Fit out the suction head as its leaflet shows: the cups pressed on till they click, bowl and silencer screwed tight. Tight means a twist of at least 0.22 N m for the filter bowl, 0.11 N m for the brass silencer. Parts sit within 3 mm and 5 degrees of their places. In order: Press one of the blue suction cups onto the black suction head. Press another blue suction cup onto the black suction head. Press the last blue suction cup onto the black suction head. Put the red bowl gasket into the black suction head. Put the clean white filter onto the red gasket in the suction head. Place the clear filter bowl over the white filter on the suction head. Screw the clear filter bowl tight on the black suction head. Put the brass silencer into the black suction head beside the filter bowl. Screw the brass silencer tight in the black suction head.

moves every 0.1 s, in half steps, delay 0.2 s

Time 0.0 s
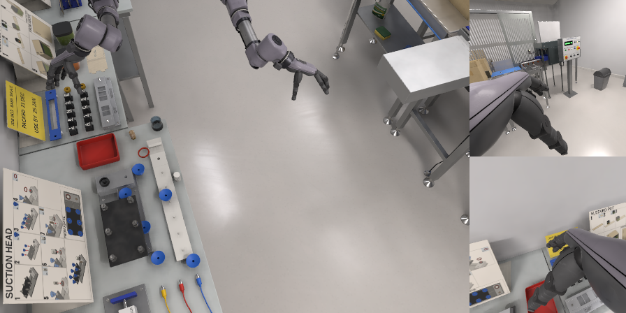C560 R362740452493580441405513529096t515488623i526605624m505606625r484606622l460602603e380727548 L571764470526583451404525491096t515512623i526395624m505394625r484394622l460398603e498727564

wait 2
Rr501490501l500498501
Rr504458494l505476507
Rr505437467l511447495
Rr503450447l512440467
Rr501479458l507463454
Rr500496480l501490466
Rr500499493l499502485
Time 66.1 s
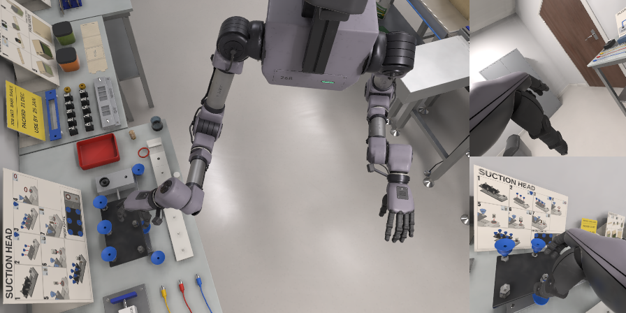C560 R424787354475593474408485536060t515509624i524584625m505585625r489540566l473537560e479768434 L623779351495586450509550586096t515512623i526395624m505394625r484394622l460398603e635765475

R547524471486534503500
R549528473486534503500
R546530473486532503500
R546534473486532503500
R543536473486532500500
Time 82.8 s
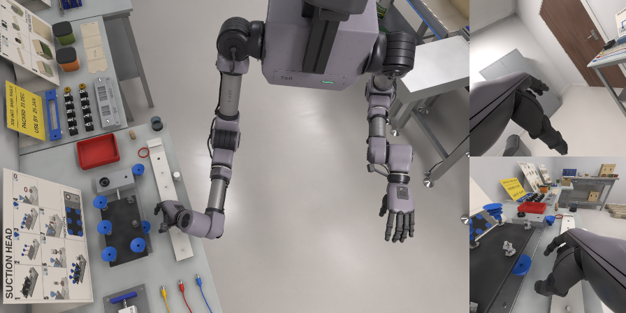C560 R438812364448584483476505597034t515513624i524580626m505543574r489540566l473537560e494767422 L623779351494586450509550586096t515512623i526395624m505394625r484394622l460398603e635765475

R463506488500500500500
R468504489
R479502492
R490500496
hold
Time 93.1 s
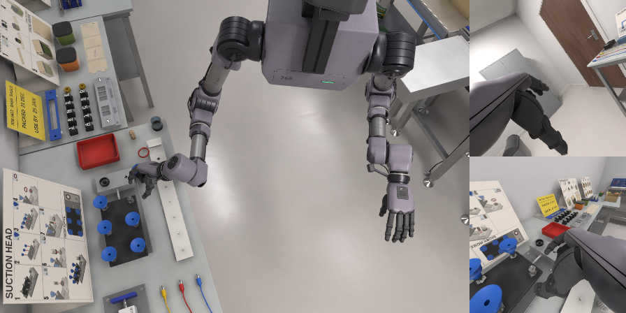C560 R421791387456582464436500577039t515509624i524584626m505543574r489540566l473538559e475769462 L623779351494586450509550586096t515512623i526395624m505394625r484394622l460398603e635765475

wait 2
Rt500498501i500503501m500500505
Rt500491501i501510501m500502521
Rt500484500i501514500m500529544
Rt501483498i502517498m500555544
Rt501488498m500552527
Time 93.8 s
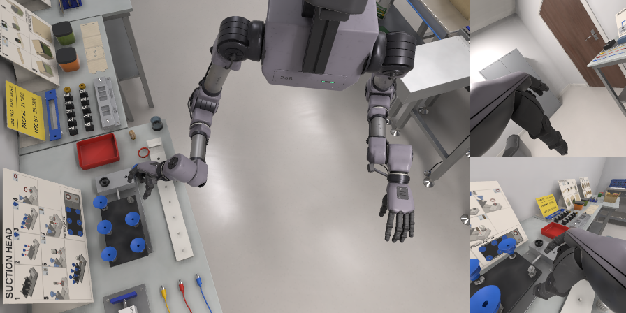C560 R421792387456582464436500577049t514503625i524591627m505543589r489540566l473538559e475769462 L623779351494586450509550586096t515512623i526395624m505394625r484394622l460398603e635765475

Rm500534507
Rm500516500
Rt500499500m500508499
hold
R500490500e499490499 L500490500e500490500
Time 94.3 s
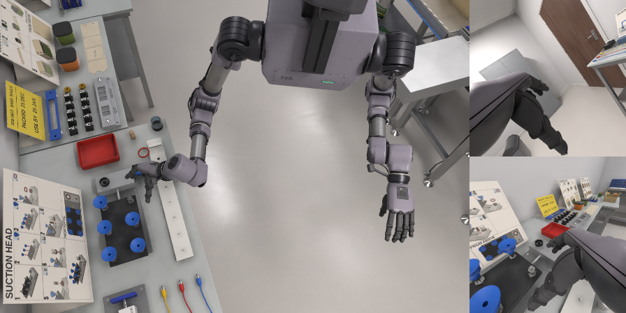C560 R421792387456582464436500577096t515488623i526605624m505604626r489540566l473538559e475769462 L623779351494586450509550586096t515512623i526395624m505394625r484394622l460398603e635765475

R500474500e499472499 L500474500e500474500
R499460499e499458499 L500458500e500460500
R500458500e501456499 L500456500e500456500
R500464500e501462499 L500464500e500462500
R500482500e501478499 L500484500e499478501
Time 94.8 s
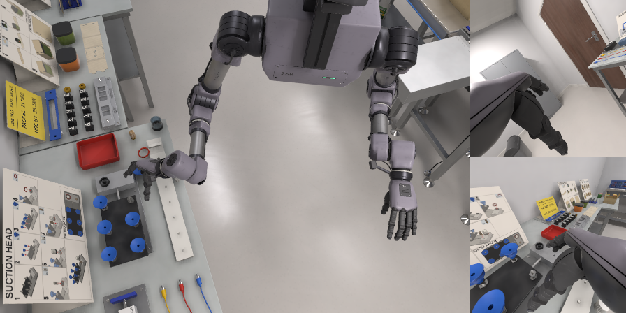C560 R421785387456582464436500577096t515488623i526605624m505606625r489540566l473538559e475765462 L623773351494586450509550586096t515512623i526395624m505394625r484394622l460398603e635760475

L500496500
hold
hold
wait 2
B496504492
B489513476
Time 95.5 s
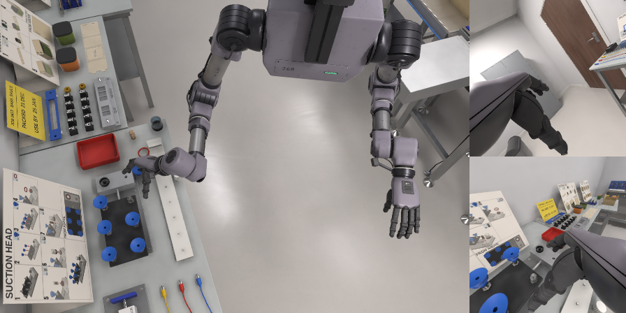C560 R421782387456582464436500577096t515488623i526605624m505606625r489540566l473538559e475759462 L623770351494586450509550586096t515512623i526395624m505394625r484394622l460398603e635755475

B482524457
B477531445
B475534441
B478530447
B484522461
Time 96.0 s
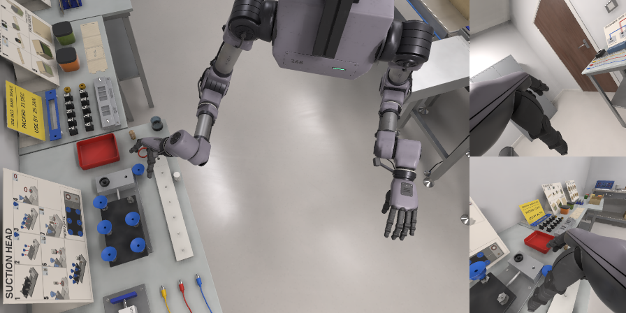C560 R424782410452582470446500584096t515488623i526605624m505606625r489540566l473538559e484759475 L620770350488587451520550584096t515512623i526395624m505394625r484394622l460398603e645755473

B492510481
hold
R496498498500502500500
hold
hold
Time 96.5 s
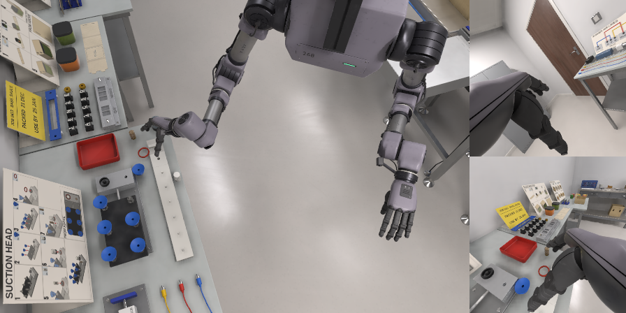C560 R428782428449582474455500589096t515488623i526605624m505606625r489540566l473538559e497759490 L618770350484586453528550582096t515512623i526395624m505394625r484394622l460398603e656755468

hold
hold
R494512497t500505501i500497501m500497500
R490528493t500508501i499494501m500493500
R483548488t500511501i499491501m500490500
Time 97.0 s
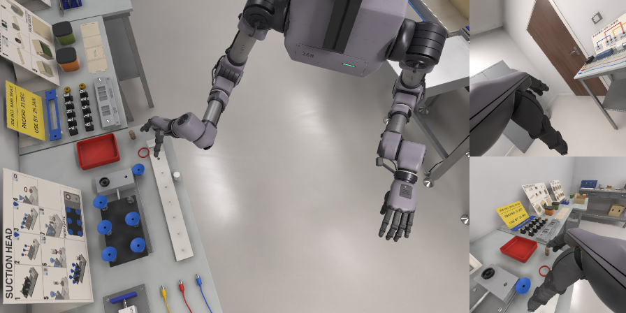C560 R428782428449582474455500589096t515488623i526605624m505606625r489540566l473538559e497759489 L618770350484586452527550582096t515512623i526395624m505394625r484394622l460398603e656755468

R479564484t500512501i499490500m500489500
R476574484i499490499m500489500
R476570484i499490500m500489500
R482556487t500502498i500496500m500495500
R487538490500498500500i500496500m500496500
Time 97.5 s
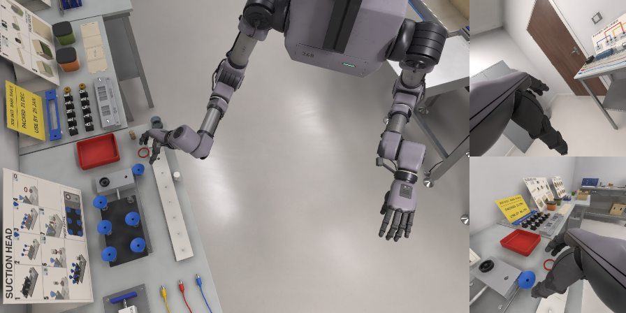C560 R423797424449582475455500589071t515504626i524590625m505591625r489540566l473538559e498760485 L618770350484586452527550582096t515512623i526395624m505394625r484394622l460398603e656755468

R493520496t500503500
R496510498t500501500i500499500m500499500
Rt500509500i500496500m500496500r500500499l500500499
Rt499501500i500499500m500499500r500500501l500499500
Rt500502500i500499500m500499500r500500501
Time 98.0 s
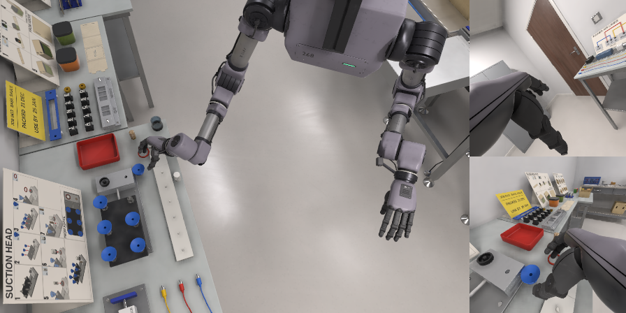C560 R420804423449582474454500589064t516506624i524585625m505585625r489540566l473538559e498761481 L618770350484586453527550582096t515512623i526395624m505394625r484394622l460398603e656755468

Rt500499500i500501500m500501500l500500501
Ri500501500
R492506494
R480512488
R469522482
R468528481
R473532484
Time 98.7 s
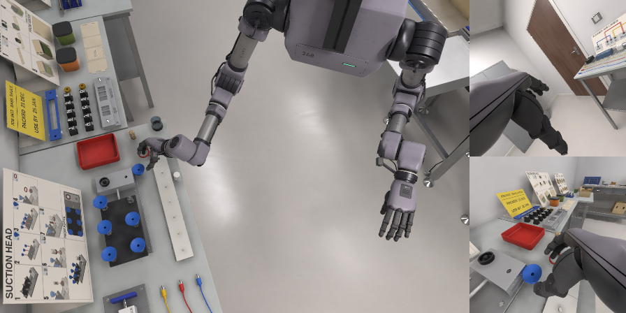C560 R419805422450582474454500589060t515510624i524584625m505584625r489540567l473538560e497760480 L618770350484586453528550582096t515512623i526395624m505394625r484394622l460398603e656755468

R479534487
R485536493
R490530496
R496520498
R499508499
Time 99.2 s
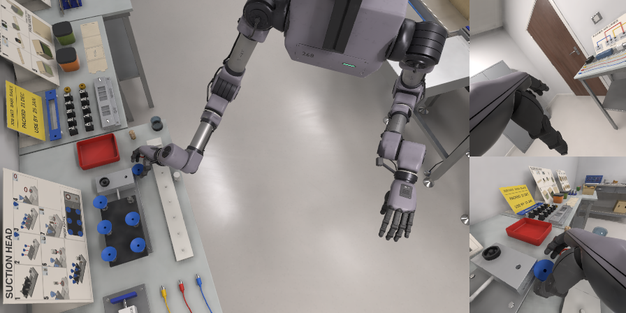C560 R412814418449582474455500589060t515510624i524584625m505584625r489540567l473538560e494759472 L618770350484586452527550582096t515512623i526395624m505394625r484394622l460398603e656755468

hold
R500502500
hold
R500500500
Rt500501500i500498500m500498500
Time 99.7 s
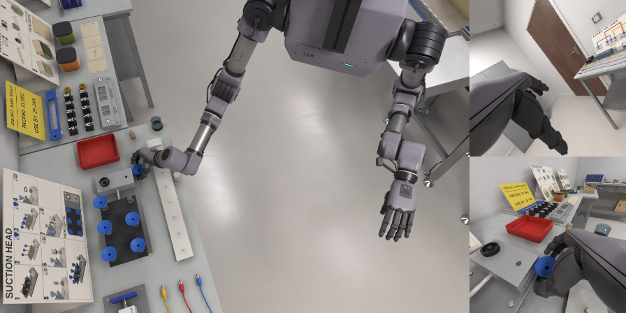C560 R411816417449582474454500589060t515510624i524584625m505584625r489540567l473538560e494759470 L618770350484586453527550582096t515512623i526395624m505394625r484394622l460398603e656755468

Rt500505500i500495500m500495500
hold
Rt500504500i500495500m500495500
Rt500504500i500495500m500495500
Rt500504500i500495500m500495500
Rt500504500i500495500m500495500
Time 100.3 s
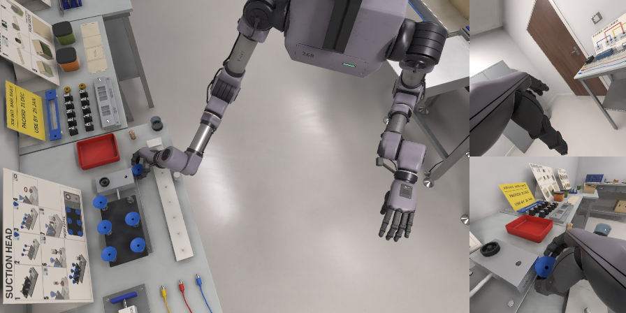C560 R411816417449582474454500589050t515514625i523579625m505579625r489540567l473538560e494759470 L618770350484586453527550582096t515512623i526395624m505394625r484394622l460398603e656755468

Rt500504500i500495500m500495500
Rt500504500i500495500m500495500
Rt500499500i500501500m500495500
Rt500511498i500495499m500496498r500500498l500500499
Rt501524494i499490497m500491496r500500497l500500497
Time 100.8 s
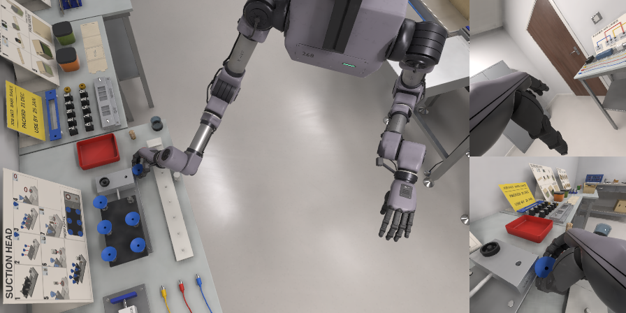C560 R411816417449582474454500589039t515518625i523572625m505572625r489540567l473538560e494759470 L618770350484586453527550582096t515512623i526395624m505394625r484394622l460398603e656755468

Rt503533490i499485496m500487495r500500497
Rr500500497l500500497
Ri499484496m500485495r500500497l500500498
Rr500500497l500500498
Rr500500497l500500498
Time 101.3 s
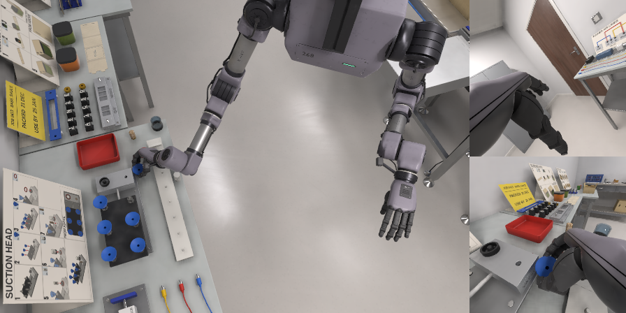C560 R411816417449582474454500589035t515521624i523571625m505571625r489540563l473538557e494759470 L618770350484586453527550582096t515512623i526395624m505394625r484394622l460398603e656755468

R500496500
R500480500r500501497l500501498
R500460497500498500500
R499434484500488500500
R498418472501478499500r500501499l500501498
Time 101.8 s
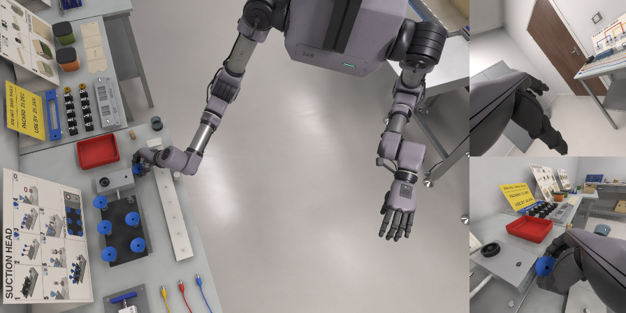C560 R411815418449582474455500589035t515521624i523571625m505571625r489540559l473538554e494759471 L618770350484586453527550582096t515512623i526395624m505394625r484394622l460398603e656755468

R498412458503470497500
R498414446503464497500
R497432431503460497500r500501499l500501499
R497456419503460497500
R499476407503462497500
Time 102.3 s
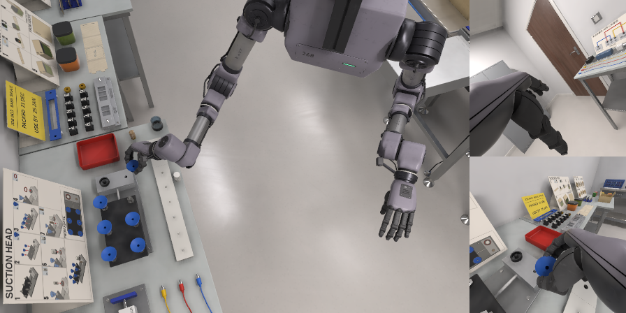C560 R411795409457584466437499578035t515521624i523571625m505571625r488542557l472539551e491758475 L618770350484586453527550582096t515512623i526395624m505394625r484394622l460398603e656755468

R501490402501464499500
R502500418500470497500
R500502439500478497500
R499500467500488500500
R500500486
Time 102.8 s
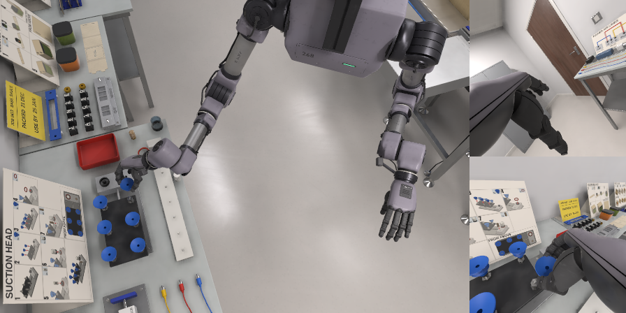C560 R412789386472585456416500554035t515521624i523571625m505571625r488543556l472540550e490757463 L618770350484586452527550582096t515512623i526395624m505394625r484394622l460398603e656755469

hold
R500500500
hold
hold
R499510499497500500500
R497516497494500500500
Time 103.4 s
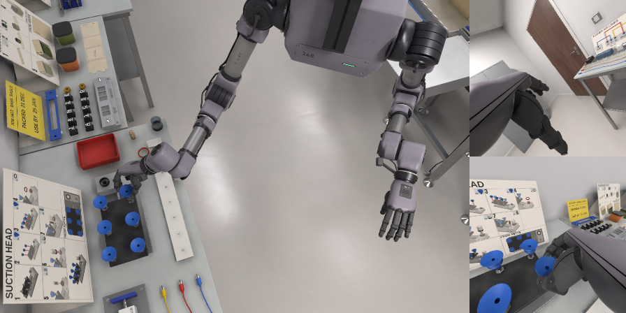C560 R412789382474585455413500549035t515521624i523571625m505571625r488543556l472540550e490756460 L618770350484586452527550582096t515512623i526395624m505394625r484394622l460398603e656755468

R499520499
R500514500497498500500
R500510500
R500506500
hold
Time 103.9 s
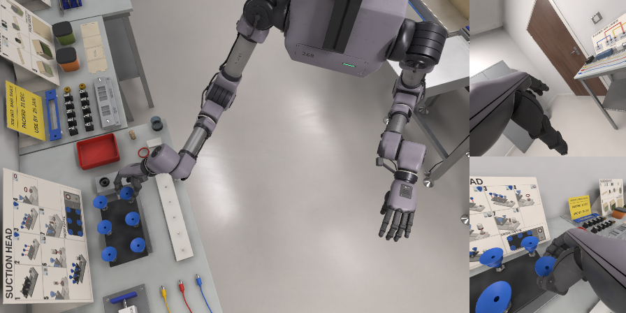C560 R411793381475584452413501549035t515521624i523571625m505571625r488543556l472540550e490756460 L618770350484586452527550582096t515512623i526395624m505394625r484394622l460398603e656755468

R500500500
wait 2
R500506500
R500510500
R500514500
R500512500
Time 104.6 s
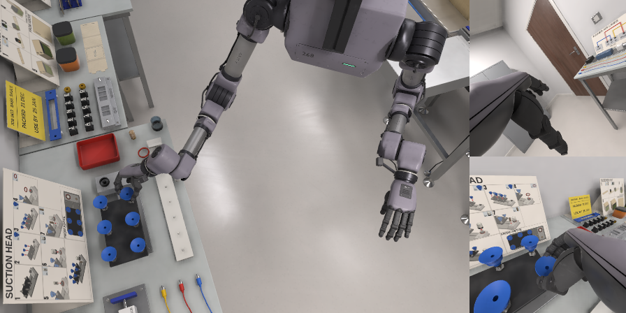C560 R411794381475584452413501549035t515521624i523571625m505571625r488543556l472540550e490757461 L618770350484586452527550582096t515512623i526395624m505394625r484394622l460398603e656755468

hold
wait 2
R500502500
R500496500
hold
hold
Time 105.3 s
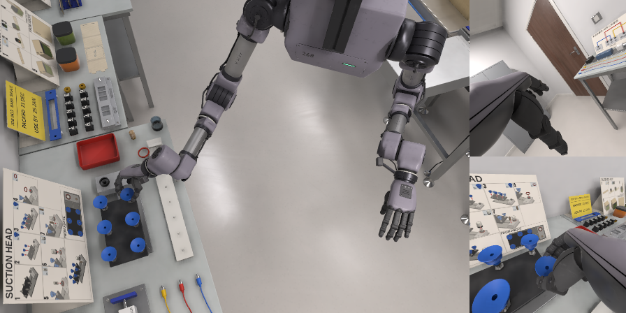C560 R411795381474584452413501549035t515521624i523571625m505570625r488543556l472540550e491757461 L618770350484586453527550582096t515512623i526395624m505394625r484394622l460398603e656755468

Rt503523494i499488497m500489496
Rt501508499i500496499m500496499
Rt500499500i500501500m500501500
hold
R500498500i500501500
Rt500500499m500501500
Rt500498500i500503500m500503500
Rt500494500i501507500m500507500r500499503l500499503
Rt500490500i501510500m500509500r500498506l501498505
Rt500492500i501509500m500509500r500497507l501497506
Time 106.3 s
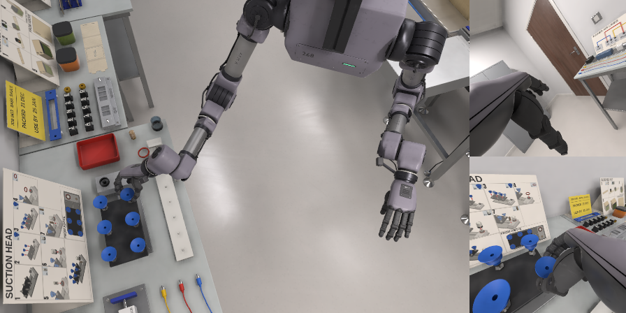C560 R411794381475584452413501549041t515518624i523574625m505574625r488543556l472540550e491757460 L618770350484586453527550582096t515512623i526395624m505394625r484394622l460398603e656755468

Rt500496500i500504500m500505500r500499506l500499505
Rr500500504l500500504
hold
hold
R501488504r500500501
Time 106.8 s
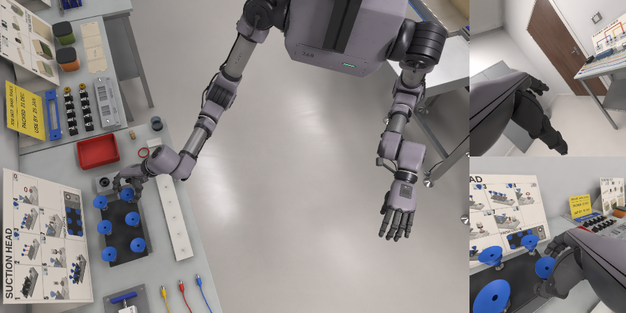C560 R411794381475584452413501549060t515509624i524584625m505584625r489540564l473538558e491757460 L618770350484586453527550582096t515512623i526395624m505394625r484394622l460398603e656755468

R503476506
R504462510
R507454510
R505460509
R503472506
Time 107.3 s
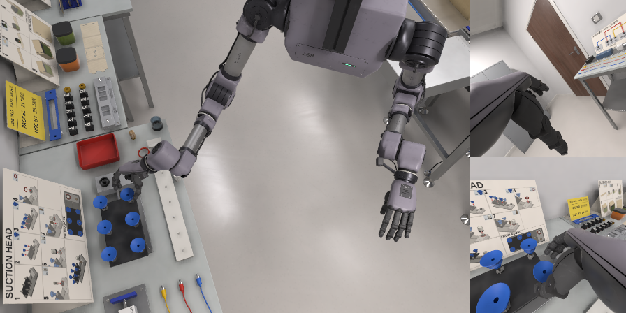C560 R412788383474584452413501549060t515509624i524584625m505584625r489540566l473538559e490757462 L618770350484586453527550582096t515512623i526395624m505394625r484394622l460398603e656755468

R501486504
hold
hold
hold
hold
hold
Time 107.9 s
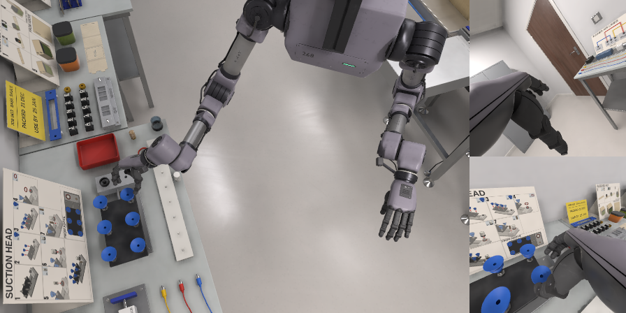C560 R413783384475584452413501549060t515509624i524584625m505584625r489540566l473538559e489757464 L618770350484586453527550582096t515512623i526395624m505394625r484394622l460398603e656755468

Ri500501501
Rt500495501i500506501m500490497
Rt500488501i501513501m500471481
Rt501483499i502516499m500464463
Rt500484498i501514498m500473461
Rm500488473
hold
Rm500499494
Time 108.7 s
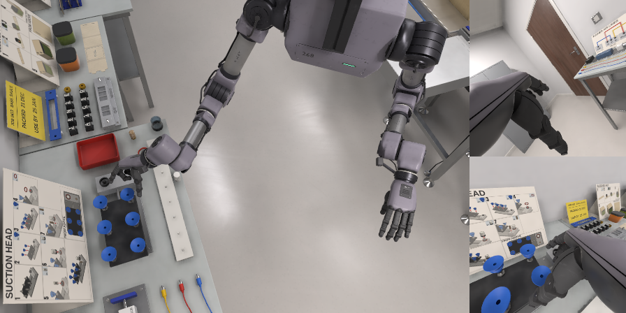C560 R413783384475584452413501549070t515490623i526604625m505545585r489540566l473538559e489757464 L618770350484586453527550582096t515512623i526395624m505394625r484394622l460398603e656755468

Rt501500500m500500495
R498502507503498500500t500503501i499494501
R498508524506494497500t500507501i499490501
R498518544511490495500t500510501i499489500
R496526559516486493500t500511501i499490499
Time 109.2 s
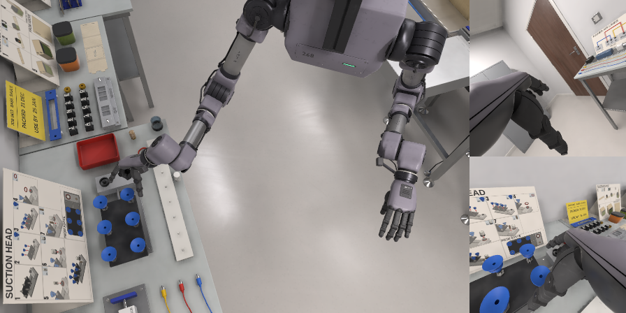C560 R413784385475585453412501548068t515489623i525601625m505543574r489540566l473538559e489757465 L618770350484586452527550582096t515512623i526395624m505394625r484394622l460398603e656755468

R494530572520482492500t500510498i499490494
R494534583521478491500t500510493i499490490
R494536589523476489500t501511489i500495493
R495536590524476491500t500505493i500496493
R494536589524476491500t500504493i500497495
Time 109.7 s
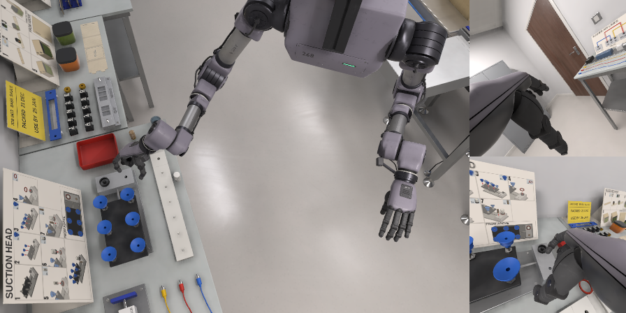C560 R412791403487592464406501534041t515507620i524582618m505543574r489540566l473538559e482754481 L618770350484587453528550582096t515512623i526395624m505394625r484394622l460398603e656755468

R495538590526476489500t500502500i500497499
R495538588524478488500t500510498i499492498m500500498r500500498l500500499
R495538588523478489500t500501498i500500499m500501500r500499500l500500501
R495536585521478491500t500504498i500496498m500500499r500500499l500500499
R496534579521480491500t501507498i500493497m500500497r500500497l500500497
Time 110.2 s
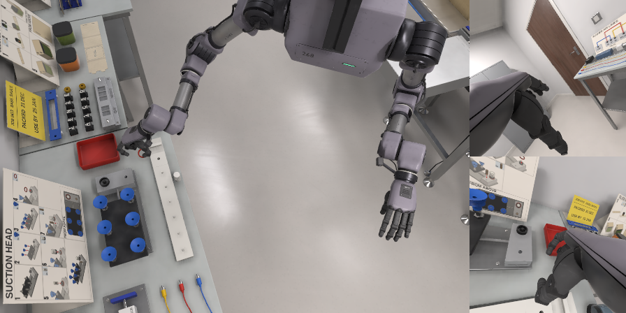C560 R412801426502599484401504515027t516517613i523575612m505543573r489540565l473538559e473744503 L618770350484587453528550582096t515512623i526395624m505394625r484394622l460398603e656755468

R496528565519482493500t500498499i500503500m500500501r500500501l500500501
R496522548514486495500
R498514532510492496500l500500502
R500506517
hold
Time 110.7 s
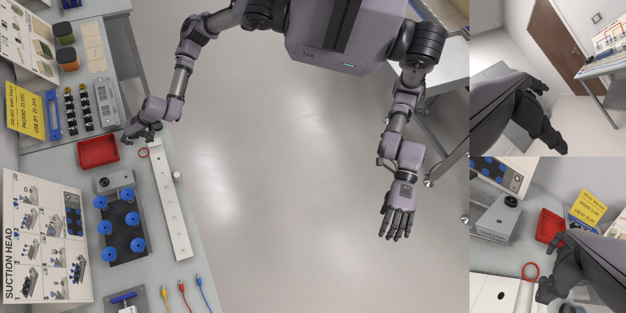C560 R411809444509600500400509500030t516516611i524578612m505543574r489540566l473538560e468733514 L618770350484587453527550582096t515512623i526395624m505394625r484394622l460398603e656755468

R500502500
hold
R500500500
hold
R500508497500498500500
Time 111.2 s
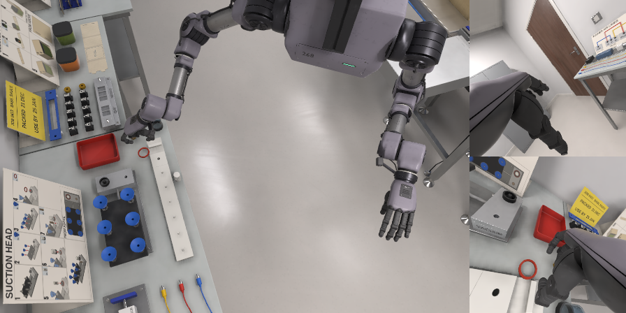C560 R411809445510600501400510499032t515514611i524579612m505544574r489540566l473538559e467732515 L618770350484586453527550582096t515512623i526395624m505394625r484394622l460398603e656755468

R500524492
R503540486501496499500
R505548485501496499500
R505548487500496500500
R503542492
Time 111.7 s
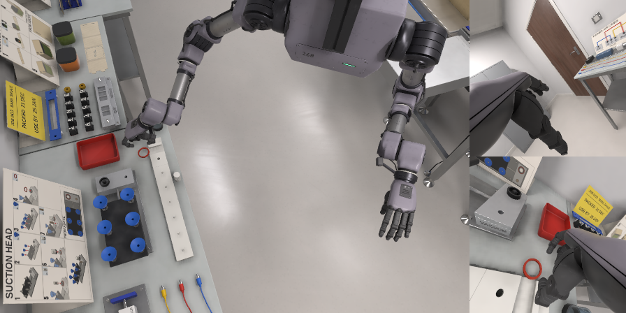C560 R411815443511599502401511497032t515514611i524579612m505544574r489540566l473538559e471738512 L618770350484586452527550582096t515512623i526395624m505394625r484394622l460398603e656755469

R500536497
R499530499
R500522500
R501512499
hold
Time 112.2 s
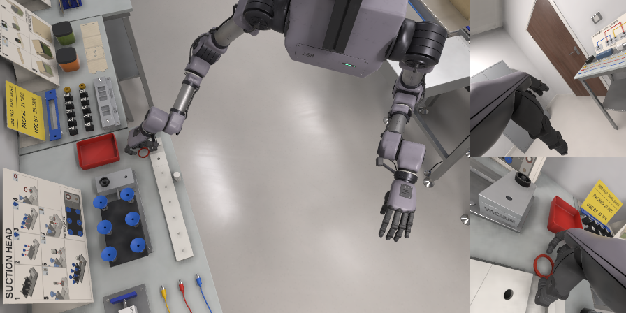C560 R411824442510599502401510496032t515514611i524579611m505544574r489540566l473538559e477746505 L618770350484586452527550582096t515512623i526395624m505394625r484394622l460398603e656755468

R504508502
Ri500502502
hold
Ri500503503
R506506503501500501500
R507502504500500506500i500504503
R507502504500500508500
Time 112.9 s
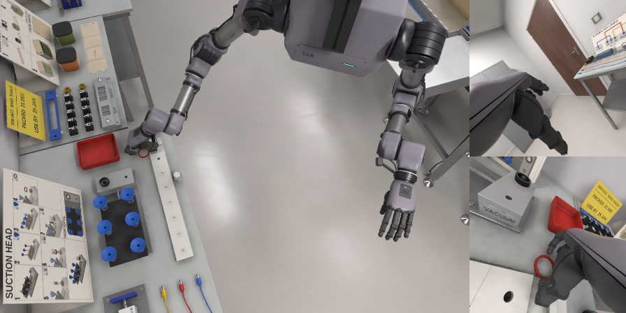C560 R411825442509600502401509496031t515514610i524577611m505544574r489540566l473538559e478747504 L617770350484586453527550582096t515512623i526395624m505394625r484394622l460398603e656755468

R504504504i500504502
R503508503
Rt500499500
hold
Ri500503500
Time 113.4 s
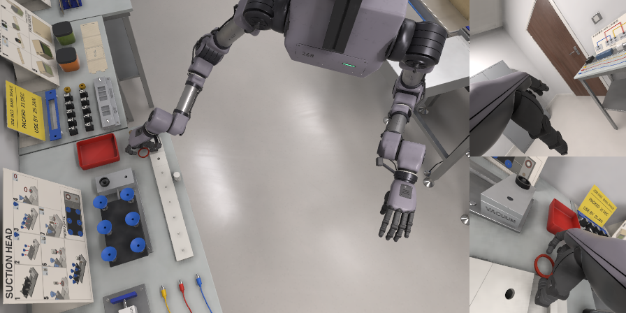C560 R411824442504600502400504496032t515514610i524579612m505544574r489540566l473538559e480747506 L617770350484586452527550582096t515512623i526395624m505394625r484394622l460398603e656755468

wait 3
Rt500504499i500497499
R500508503500500500500t500505499i500495498
Rt500505499i500494498
Rt500504500
Rt500506501i500495500
Ri500500501
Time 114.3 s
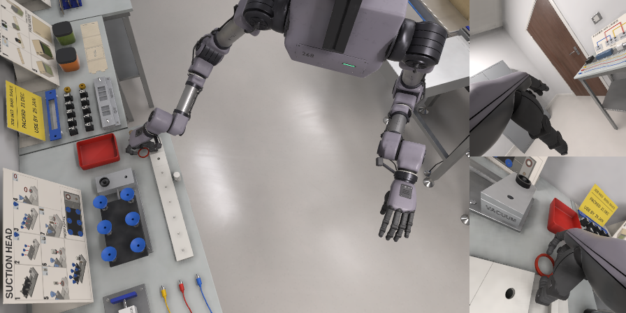C560 R412825442505600501400505495027t516517608i523575610m505544574r489540566l473538559e480747505 L618770350484586453527550582096t515512623i526395624m505394625r484394622l460398603e656755468

Rt500502501i500499500
Rt501504499i500496498m500500497r500500497l500500498
R500504503
Rt500505500m500500497r500500497l500500497
Rm500500497r500500497
R501498501m500500497r500500497l500500498
R501490501m500500497r500500497l500500498
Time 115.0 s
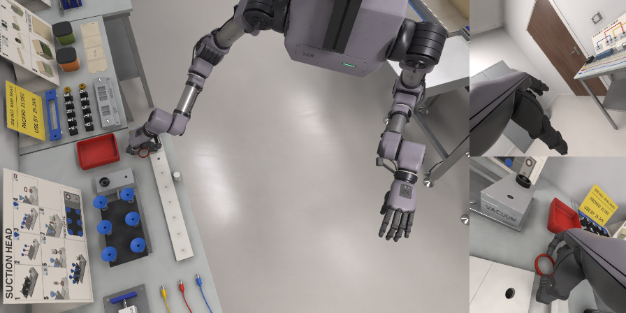C560 R412825442505600501400505495025t515519608i523573609m505544571r489540563l473538557e480747505 L618770350484586452527550582096t515512623i526395624m505394625r484394622l460398603e656755468

R499474501
R497454500i500496499m500500497r500501498l500501498
R486442483500494500500
R470434457500488503500
R452436433498482504500i500496499m500501498r500501499l500501498
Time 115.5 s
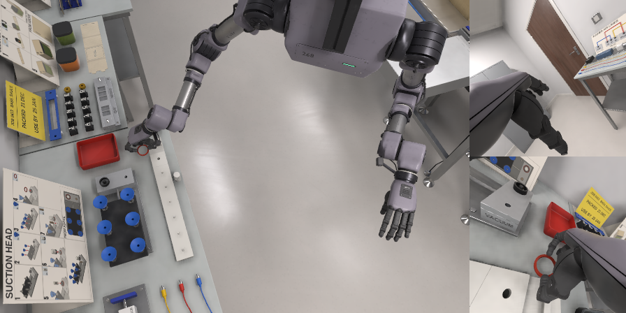C560 R411819442504600502400504495024t515520609i523573609m505544566r489540559l473539554e477745508 L618770350484586453528550582096t515512623i526395624m505394625r484394622l460398603e656755468

R441446418498478504500
R435466412498478504500
R435486410498478504500
R435500407498478504500t501505498i500496499r500501499
R435510410498480507500
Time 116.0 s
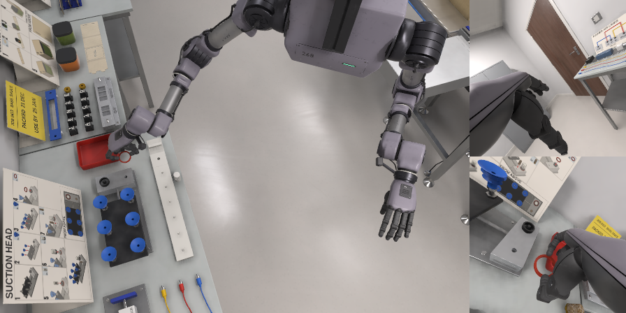C560 R398806424501600501402501479024t515520609i523572609m505545564r488542558l472540552e469743497 L618770350484586452527550582096t515512623i526395624m505394625r484394622l460398603e656755469

R442516420498482507500t501503500i500497500
R456518434498486504500t500502500i500498500
R473514460498490504500t500499501i500499501m500499510r500497509l501498508
R488508481t500502501i500497501
Rt500503501i500496501
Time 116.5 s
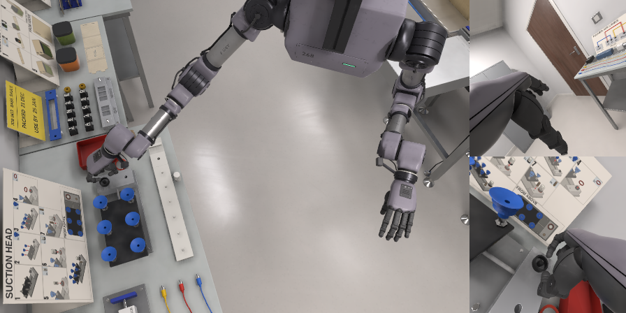C560 R383809403498600500407498463016t516526608i523567608m505545564r488542557l472539552e468744467 L618770350484586452527550582096t515512623i526395624m505394625r484394622l460398603e656755469

Ri500496500
Rt499503500i499495500
Rt499503500i499495500
Ri500495500
Rt500503500i499495500
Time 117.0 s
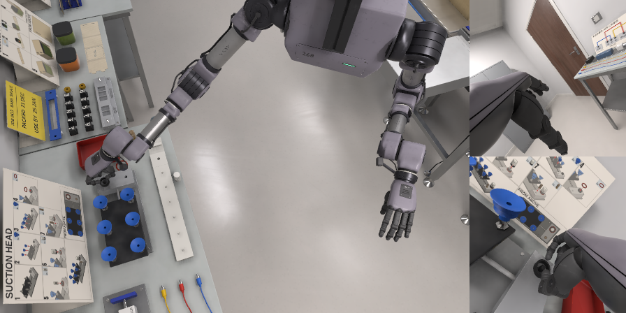C560 R382809402497600499408497462009t515529609i522562609m505544574r489540566l473538560e468744463 L618770350484586452527550582096t515512623i526395624m505394625r484394622l460398603e656755468

Rt500503500i499495500
Rt500504500i499495500
Rt500504500i499495500
Rt500504500i499495500
Rt500501500i500505500
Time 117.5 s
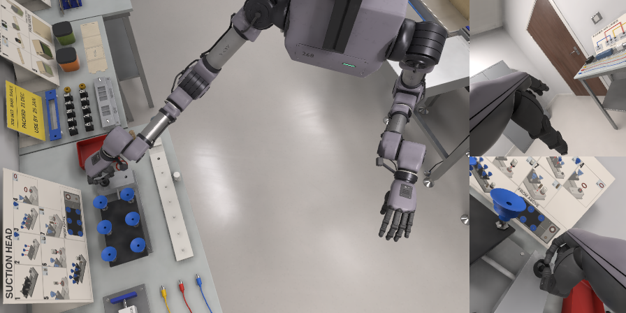C560 R382809402497600499407497462000t515533609i521554610m505544574r489540566l473538560e468744463 L618770350484586453527550582096t515512623i526395624m505394625r484394622l460398603e656755468

R504496507501504499500t500496500i501510500
R511492517501510499500t500492500i501513500
R521488530500520500500t500491501i501510500
R529486542499526499500t500494500
R533488549500530497500
